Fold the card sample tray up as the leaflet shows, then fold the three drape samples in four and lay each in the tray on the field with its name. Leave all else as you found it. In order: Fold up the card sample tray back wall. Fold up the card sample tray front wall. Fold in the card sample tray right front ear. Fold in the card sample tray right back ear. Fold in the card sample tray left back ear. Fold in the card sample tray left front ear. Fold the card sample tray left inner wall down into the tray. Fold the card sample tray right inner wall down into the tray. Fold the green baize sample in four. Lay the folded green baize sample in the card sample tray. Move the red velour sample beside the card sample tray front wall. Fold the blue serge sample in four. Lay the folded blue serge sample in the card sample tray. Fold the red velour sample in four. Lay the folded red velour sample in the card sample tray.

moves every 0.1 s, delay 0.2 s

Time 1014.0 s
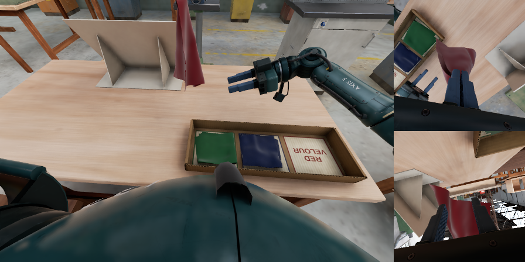C552 R524577348408538508491499400040e608564277 L486523352499600501453499588002e435496304 E510552

R499498500 L500499499500485500500
R499498500 L500500499500485500500e499495497
R499497500 L499501500500484500500
L499500500500484500500
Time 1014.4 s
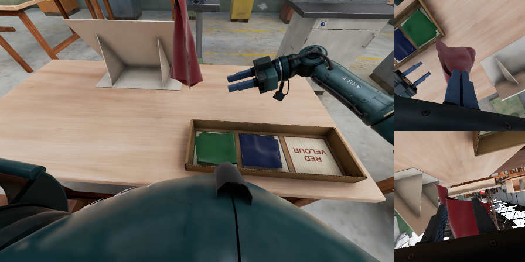C552 R524576348408538508491499400040e608563277 L486523352498600500434499575002e435496304 E510552

R499498501 L500500500500484500500
R499497501 L500500500500484500500
L500500500500484500500
R500498500 L500500500500484500500
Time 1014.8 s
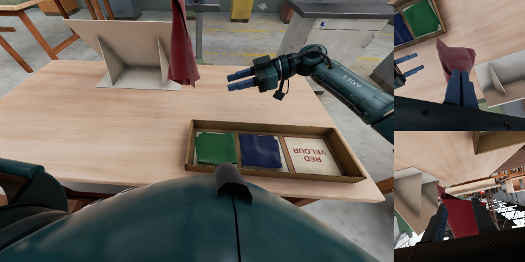C552 R524575348408538508491499400040e608563277 L486523352498600500418499558002e435495303 E510552

R499498500 L501500500500484500500
R499497501 L500500500500484500500e501496496
R499497501 L500500500500485500500
R500497500 L500500499500485500500
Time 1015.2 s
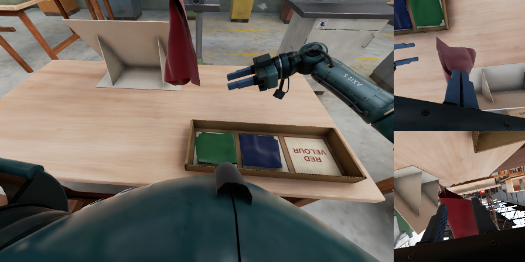C552 R523574349408538508491499400040e608563278 L486523352498600499407499537002e435494303 E510552

R500497500 L500500499500484500500
R500498500 L499500500500484500500
R499498500 L500500500500484500500
R499498500 L500500500500484500500
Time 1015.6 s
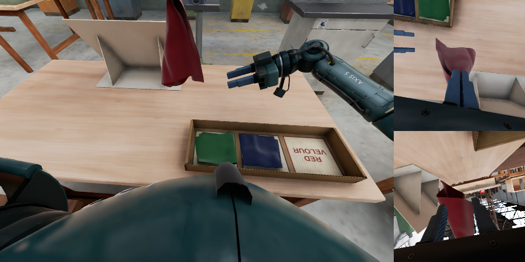C552 R523573349408538508491499400040e607562278 L485523352498600499401499515002e435493302 E510552

R499498501 L500499500500484500500
R499498501 L500499500500485500500
R499498501 L500500499500484500500e501495496
R500498500 L500501499500484500500
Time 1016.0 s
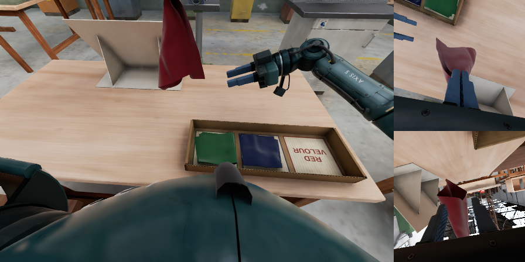C552 R523572349408538508491499400040e607562278 L485523352499600499400499492002e435493301 E510552

R500498500 L500500500501485500500
R500498500 L500500500500491500500
hold
L500500500
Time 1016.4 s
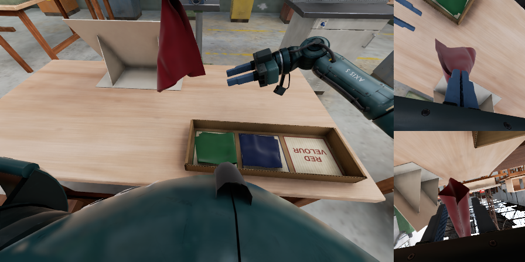C552 R523571349408538508491499400040e607561279 L485523352499600499404499471002e435491300 E510552

hold
hold
hold
hold
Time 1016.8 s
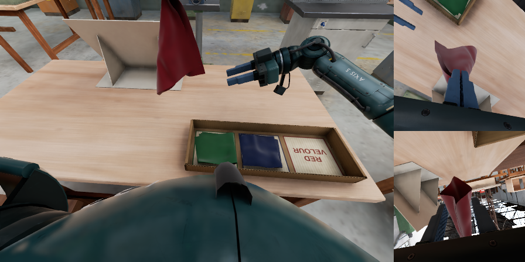C552 R523571349408538508491499400040e607561279 L485523352499600498405498470002e436491300 E510552

hold
hold
hold
hold
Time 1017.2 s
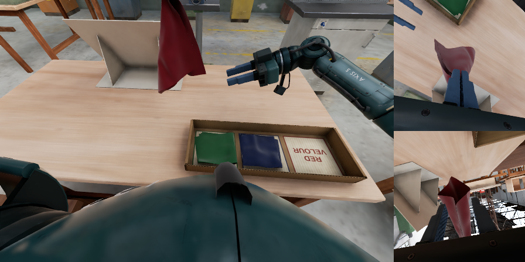C552 R523571349408538508491499400040e607561279 L485523352499600498405498470002e436491300 E510552

hold
hold
hold
hold
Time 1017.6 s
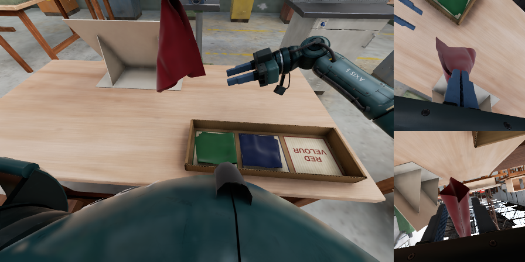C552 R523571349408538508491499400040e607561279 L485523352499600498405498470002e436491300 E510552

hold
hold
hold
hold
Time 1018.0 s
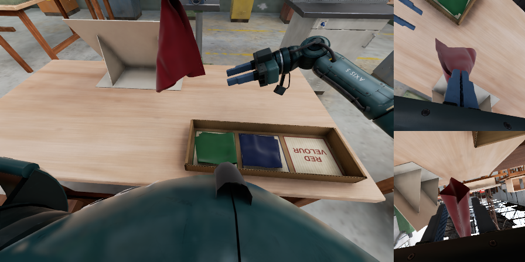C552 R523571349408538508491499400040e607561279 L485523352499600498405498470002e436491300 E510552

hold
hold
hold
hold
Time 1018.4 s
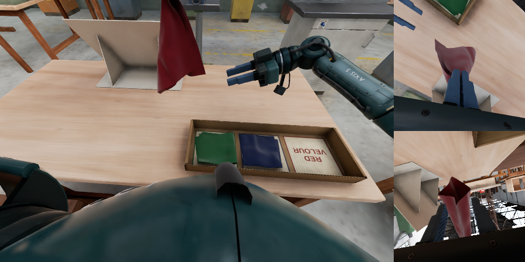C552 R523571349408538508491499400040e607561279 L485523352499600499405498470002e436491300 E510552

hold
R491497504500500500486
R481494508
R475492510
R476492510
R478497507
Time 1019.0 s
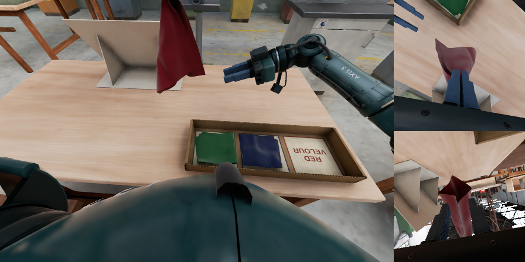C552 R519570351408538508491499400026e605560281 L485523352499600499405498470002e435491300 E510552

R480503504
R482507502
R482508502
R481507502
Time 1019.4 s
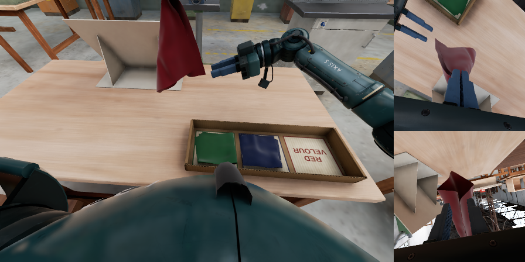C552 R509569353408538508491499400026e598559286 L485523352499600499405498470002e436491300 E510552

R483507503
R490505502
hold
hold
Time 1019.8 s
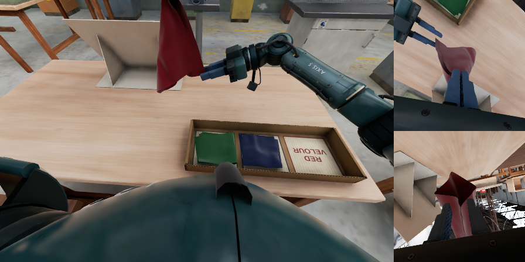C552 R502572354408538508491499400026e594560288 L485523352499600499405498470002e436491300 E510552

hold
R500498500500500500494
hold
R500498499500500500494
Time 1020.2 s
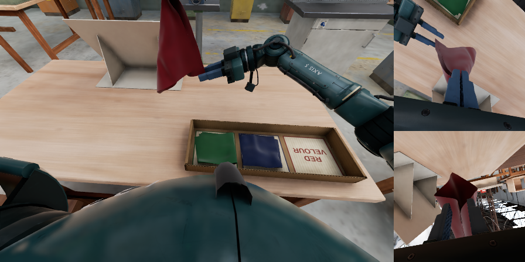C552 R501572355408538508491499400026e593561288 L485523352499600499405498470002e436491300 E510552

hold
R500500500500500500494
hold
R500500500500500500497
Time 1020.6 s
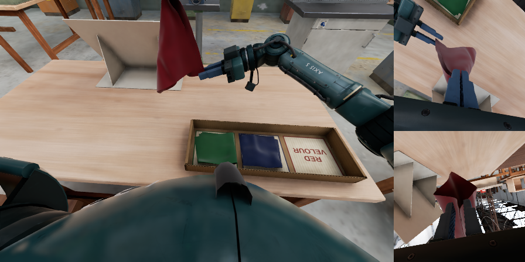C552 R501572354408538508491499400011e594560288 L485523352499600498405498470002e436491300 E510552

hold
R500500500500500500497
hold
hold
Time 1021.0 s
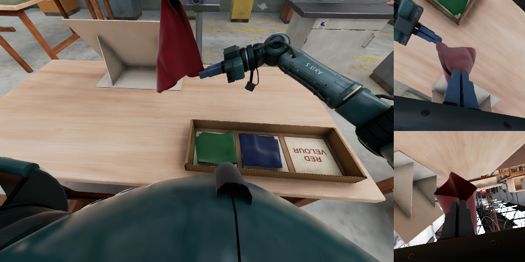C552 R501572354408538508491499400002e594560288 L485523352499600499405498470002e436491300 E510552

R500500500500500500504
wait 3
R503497500500500496500 L499502501500505500500
R506495500499500493500 L499504501500511500500
R507493500499500491500 L499505501500514500500
R507495500499500491500 L499505501500514500500
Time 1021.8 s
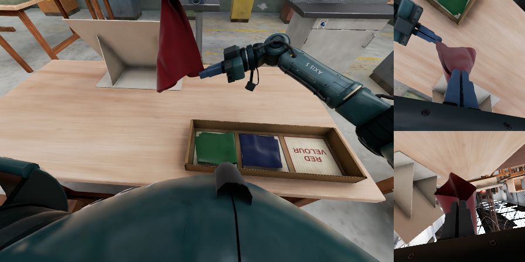C552 R502571354408539508491499400002e594559289 L485523352499600499404498473002e435491300 E510552

R508494500499500491500 L499506502500514500500
R508495499499500492500 L499506502500514500500
R508495499500500491500 L499505502500514500500
R508494499500500491500 L499505502500514500500
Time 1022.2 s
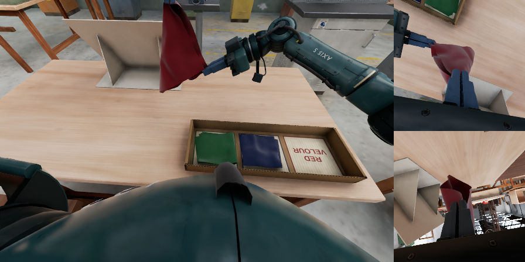C552 R505569354414551508491499400002e594552290 L485525353498600499400498492002e434493302 E510552

R507493500499500491500 L499505501500514500500e498501500
R507494500499500492500 L499505501500515500500
R508494500499500492500 L499505501500515500500
R509494500499500491500 L499506501500514500500
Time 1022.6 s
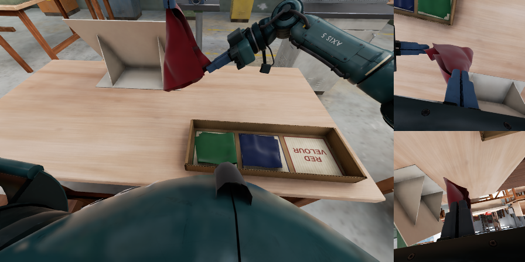C552 R508567354421561507490499400002e595546290 L484528354498600499401498513002e433495303 E510552

R508493500499500491500 L499506501500514500500
R508494499499500491500 L499505502500514500500
R508494499499500492500 L499505502500514500500
R508493500499500492500 L499505502500514500500
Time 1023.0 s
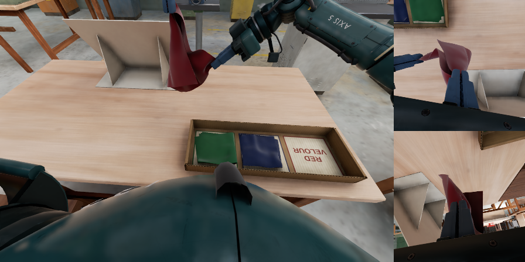C552 R512564354429570506490499400002e593539291 L484530354498600500406498534002e432496303 E510552

R507494501499500491500 L499505502500514500500
R507494500500500491500 L499505501500514500500e498501501
R508494500500500491500 L499505501500514500500
R509493499499500492500 L499505501500514500500
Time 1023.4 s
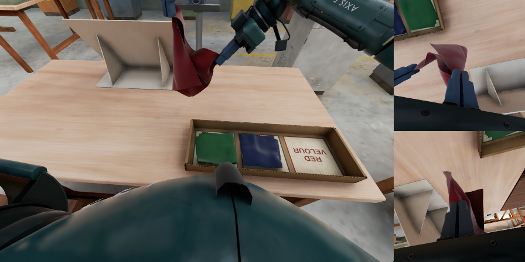C552 R515561354439579505490499400002e591534292 L484532355498600500415498552002e431498305 E510552

R508493499499500492500 L499506502500514500500
R508494499499500491500 L499506502500514500500
R508494499499500491500 L499505501500514500500
R508493499499500491500 L499505501500515500500
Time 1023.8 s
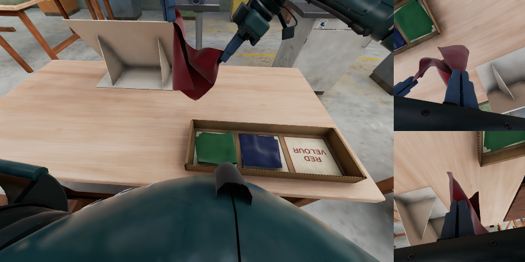C552 R519559354448586505490500400002e589528292 L483535355498600500427499568002e430500305 E510552

R509493499499500491500 L499506501500514500500
R509493499500500491500 L499506502500514500500
R508494500500500492500 L499505502500514500500e498501499
R508493500499500492500 L499505501500514500500
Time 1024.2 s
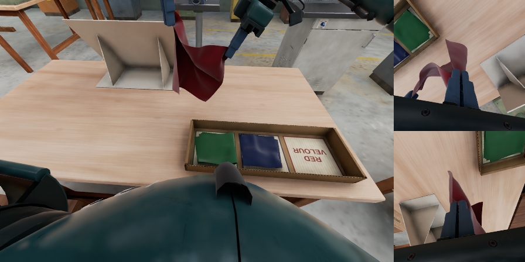C552 R522556353460592504490500401002e586523292 L483537356498600500443499582002e429502306 E510552

R508493500499500491500 L500505501501514500500
R508492500499500491500 L499506502500514500500
R508493500499500491500 L499506502500514500500
R509493500499500492500 L499506502500515500500
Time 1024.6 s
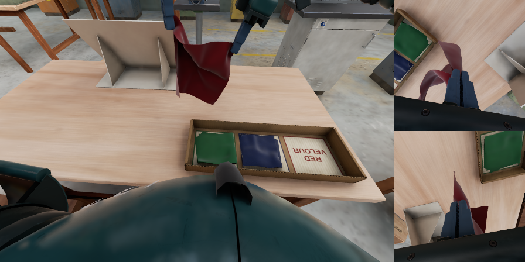C552 R526553353472596503490500400002e582519292 L483539356498600501461498592002e428502307 E510552

R509493499499500492500 L499505501500514500500
R508492499500500491500 L499505501500514500500
R508492499500500491500 L499505501500514500500
R508493499499500491500 L498505502500514500500
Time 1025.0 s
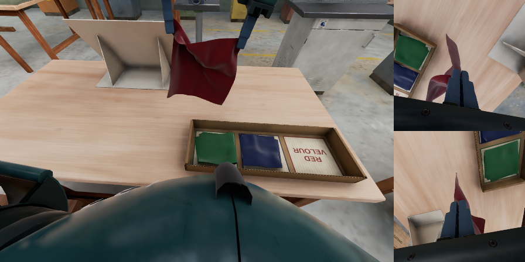C552 R530550353483599502490500400002e578515292 L482541357499600502481498598002e427505308 E510552

R509493499499500492500 L499505502500514500500
R508493499499500492500 L499505501500513500500e499501500
R505495500 L500504501500509500500
R502498500500500498500
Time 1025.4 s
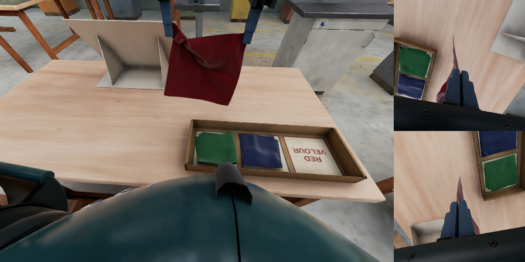C552 R533547353496600501490501400002e574512292 L482543357499600502501498600002e427507309 E510552

hold
R500501500
hold
hold
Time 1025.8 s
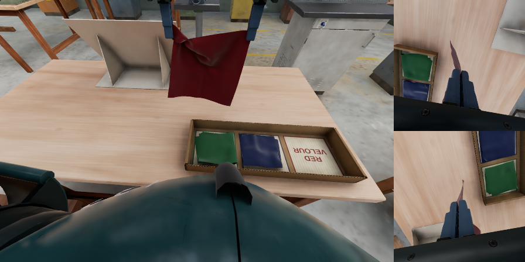C552 R535545353500600501490501400002e572510292 L482544358499600502509498600002e427506308 E510552

hold
hold
hold
hold
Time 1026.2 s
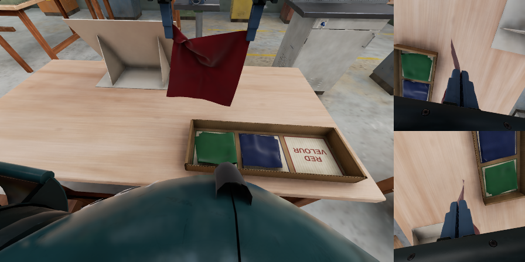C552 R534545353500600501490501400002e573510292 L482544358499600502509498600002e427506308 E510552

hold
hold
hold
hold
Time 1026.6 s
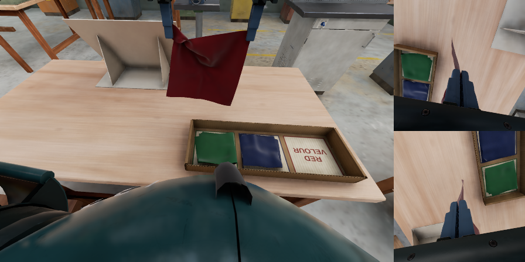C552 R534545353500600501490501400002e573510292 L482544358499600502509498600002e427506308 E510552

hold
hold
B500502500
B500504500
L499500500 B500507500
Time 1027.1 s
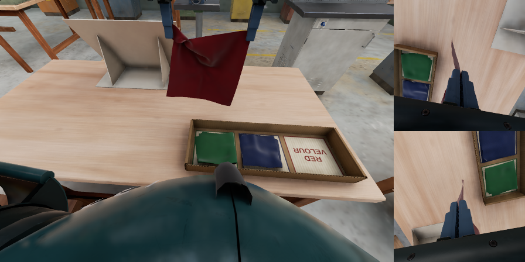C552 R534545353500600501490501400002e573510292 L482544358499600502509498600002e427506308 E510552

B500509500
B500510500
B500509500
B500509500
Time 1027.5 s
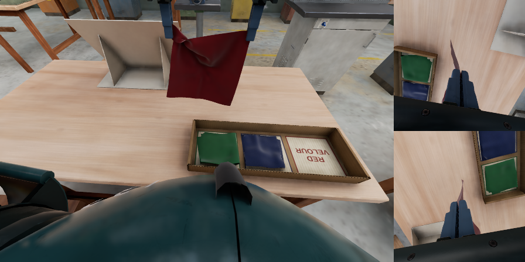C552 R534545353500600501490501400002e572510292 L482544358499600502509498600002e426506308 E510552

B500507500
B500505500
B500503500
hold
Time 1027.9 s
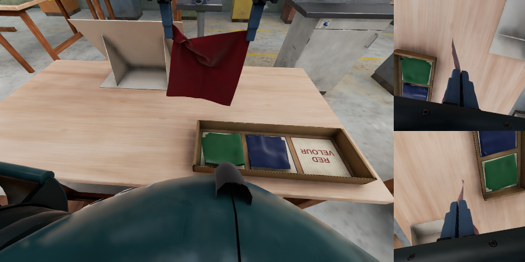C552 R534545353500600501490501400002e573510292 L482544358499600502509498600002e427506308 E510552

hold
hold
hold
hold
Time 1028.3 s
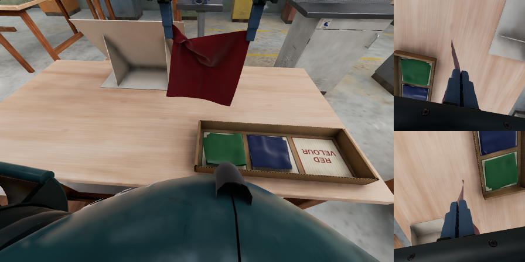C552 R534545353500600501490501400002e573510292 L482544358499600502509498600002e426506308 E510552

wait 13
R485502506503500503500 L484502506503500500500
R470504512506499505500 L468503511506500500500
R461506515508499506500 L458504515507500499500
R460505516508499506500 L459505515507501499500e470505490
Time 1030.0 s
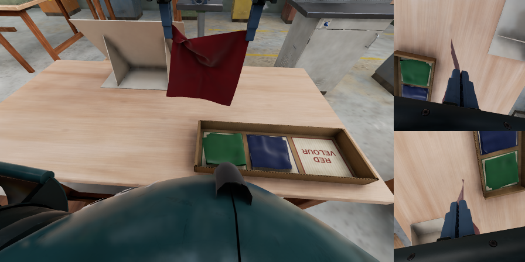C552 R532546354498600502490502401002e571511292 L480544358499600503509497600002e424507308 E510552

R462505515508499507500 L461505515507501499500e471505489
R462505514508499506500 L462504514507500500500
R462505515508499506500 L462505515507500500500
R462506516508499506500 L461505516507500500500
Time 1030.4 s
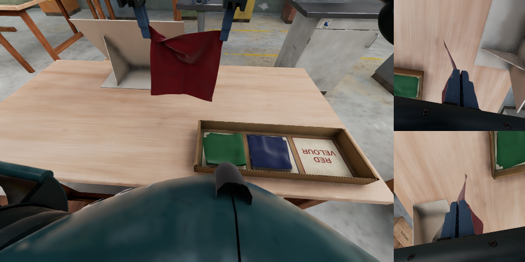C552 R516548360490599513491512401002e563513294 L463546364501599513509487599002e412509304 E510552

R462506516508499507500 L461505516507500500500
R464507514508499506500 L465506514507500499500
R477515508505499504500 L479515507e485508492
R491523501503500502500 L492524500502500500500e489508495
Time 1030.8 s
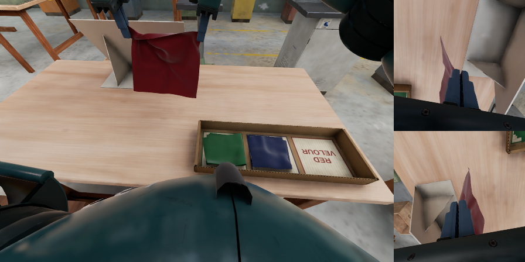C552 R500551366481595523491522403002e554515295 L447548371501597523509477597002e402513300 E510552

R500524493 L500525493e488508493
R501520487502500500500 L500521487502500500500
R499517483502500499500 L498518484503500500500
R499518483502500499500 L498518483
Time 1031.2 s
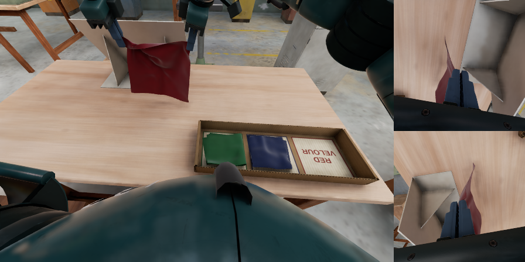C552 R494558367477593528490527404002e555519297 L441557371501596527509473596002e396517297 E510552

R499520481502500500500 L499519481502500500500
R499521480502500500500 L499520479502500500500
R498520478502500500500 L498521478502500499500
R498520478502500499500 L497522477502500499500
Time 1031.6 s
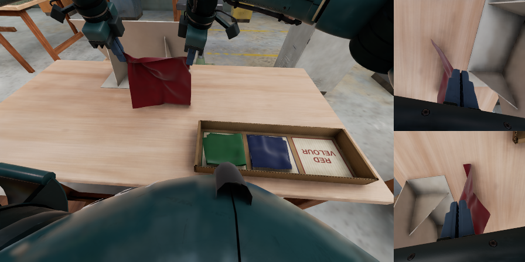C552 R494566360478592531490530405002e565520297 L441564364501595531509469595002e390521292 E510552

R499521478502500499500 L497522477502500500500
R499521478502500499500 L497521477502500500500
R499522477 L497522477
R499523476 L497524478
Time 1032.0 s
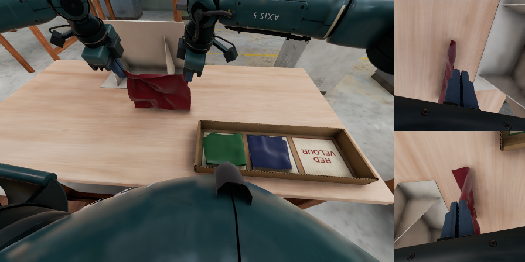C552 R493575351479591535491533406002e571521296 L440573355502594534509466594002e383526286 E510552

R497521478 L498521481
R497518481500499500500e509537505 L498516484
R498516485e509565507 L498514485
R500518485 L499517483
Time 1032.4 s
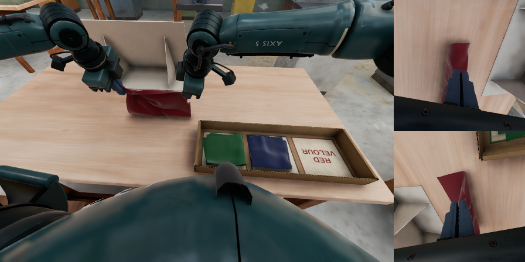C552 R492584341479591536491534407002e573523296 L439582346502594535509465593002e378531280 E510552

R499521482500501500500e501568497 L499521479
R498522478e496575493 L497522476
R499524476e494568488 L497522476
R498521475e493550487 L497521475
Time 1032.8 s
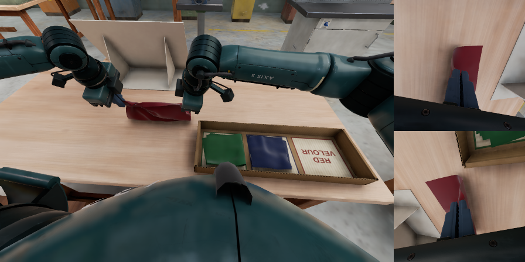C552 R491591334478591536492535407002e576547298 L438590338502594535509465593002e376534276 E510552

R497522474e493545485 L497520474
R498522475e494540484 L497520475
R498521476e495535483 L498521477
R499518479e496528485 L498518480
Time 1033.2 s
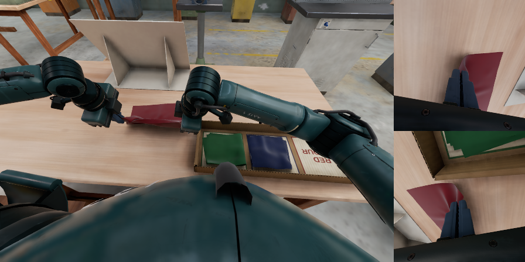C552 R491601324479591535491534407002e573571292 L437598328502594535509465593002e372538269 E510552

R499514483e497522487 L498514482
R499511485e497518489 L498511484
R499510485e497516489 L499510485
R499507489e498511492 L499507489
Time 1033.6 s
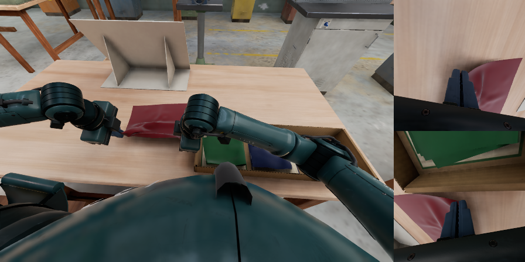C552 R490608315479591536491534407002e572584286 L436606319502594535509465593002e370541263 E510552

hold
hold
hold
hold
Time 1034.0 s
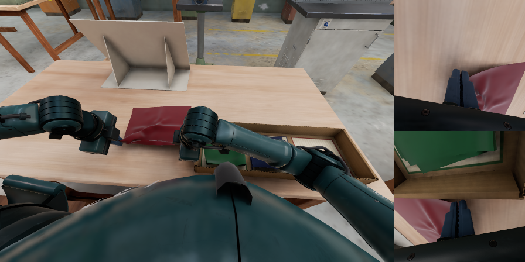C552 R490611311479591535491534407002e571588283 L436609315502594535509465593002e370542260 E510552

R500500500500500500528 L500500500500500500540
L500500500500500500540
L500500500500500500540
L500500500500500500532
hold
